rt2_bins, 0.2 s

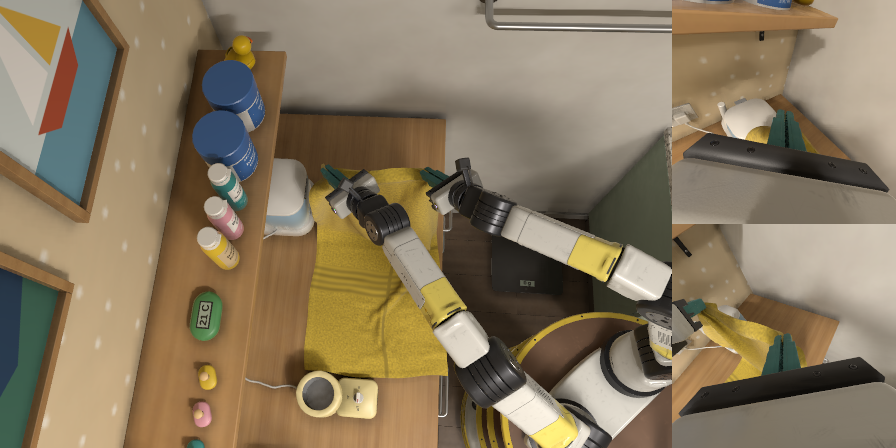R 736 9 1266, 74 -9 -66, -11 -99 1, 3. L 901 179 1261, 86 -5 -50, -6 -100 0, 2. Camera 387 450 2526, 30 -15 -94, -64 -76 -8

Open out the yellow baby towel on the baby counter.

0 140 116 115 129 131 126 255 140 116 115 128 130 127 255
